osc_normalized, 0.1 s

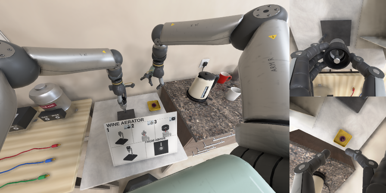R 601 -235 328, 4 3 -100, 86 50 5, 33, tips 0 -26 144, 23 103 129, 0 25 146, -23 103 129. L 600 -4 254, 1 0 -100, -99 16 -1, 51, tips 0 33 145, 23 -27 146, 0 -35 147, -23 -26 145. Base. Camera 134 -25 734, 68 -20 -71, -29 -96 0

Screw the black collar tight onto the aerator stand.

[0.000, 0.000, 0.000, 0.000, 0.000, 0.000, 0.47, 0.000, 0.000, 0.000, 0.000, 0.000, 0.000, 0.000, 0.000, 0.000, 0.000, 0.000, 0.000, 0.000, 0.000, 0.000, 0.001, 0.004, -0.187, 0.43, 0.000, 0.000, 0.000, 0.000, 0.000, 0.000, 0.000, 0.000, 0.000, 0.000, 0.000, 0.000, 0.000, 0.000, 0.000]
